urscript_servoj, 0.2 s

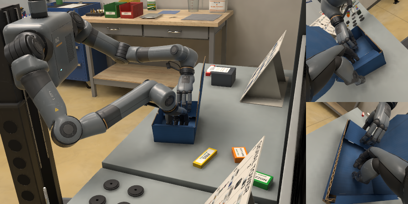R joints 24 26 -34 101 49 -68 -21, 548 -45 818, 1 1 -100, 44 90 1, 15, tips 17 32 122, 25 61 124, 6 65 124, -14 67 121. L joints 39 35 -32 87 81 -81 -57, 575 106 856, 0 0 -100, 6 100 0, 56, tips 17 -11 124, 27 -82 125, 6 -84 125, -16 -83 121. Torso joints 654. Base. Camera 617 -1232 1477, -12 91 -41, 99 10 -5
servoj([0.4195, 0.4604, -0.5915, 1.7634, 0.8581, -1.1954, -0.3648]) # right
rq_move(216) # right
set_thumb([0.017, 0.032, 0.122]) # right
set_index([0.025, 0.061, 0.124]) # right
set_middle([0.006, 0.065, 0.124]) # right
set_ring([-0.014, 0.067, 0.121]) # right
servoj([0.6774, 0.6098, -0.5613, 1.5160, 1.4169, -1.4167, -0.9888]) # left
rq_move(106) # left
set_thumb([0.017, -0.011, 0.124]) # left
set_index([0.027, -0.082, 0.125]) # left
set_middle([0.006, -0.084, 0.125]) # left
set_ring([-0.016, -0.083, 0.121]) # left
set_torso([0.654])
set_base([0.000, 0.000, 0.0000])

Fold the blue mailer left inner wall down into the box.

servoj([0.4151, 0.4575, -0.5998, 1.7425, 0.8569, -1.1856, -0.3755]) # right
rq_move(201) # right
set_thumb([0.017, 0.028, 0.123]) # right
set_index([0.025, 0.065, 0.125]) # right
set_middle([0.006, 0.066, 0.124]) # right
set_ring([-0.015, 0.067, 0.121]) # right
servoj([0.6855, 0.6034, -0.5649, 1.4992, 1.4164, -1.4176, -0.9934]) # left
rq_move(120) # left
set_thumb([0.017, -0.014, 0.124]) # left
set_index([0.027, -0.081, 0.125]) # left
set_middle([0.006, -0.083, 0.125]) # left
set_ring([-0.016, -0.078, 0.121]) # left
set_base([0.000, 0.000, -0.0001])
